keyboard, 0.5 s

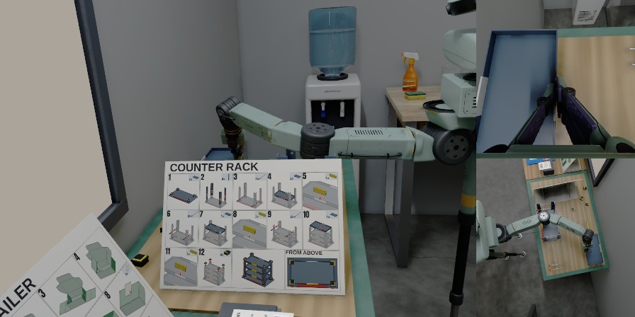R -41 546 1563, 5 87 50, 98 5 -19, 3. Base. Camera 627, -2 33 94, 100 7 0

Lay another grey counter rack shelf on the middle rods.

> d35 r91 s48 k5 e10 x2
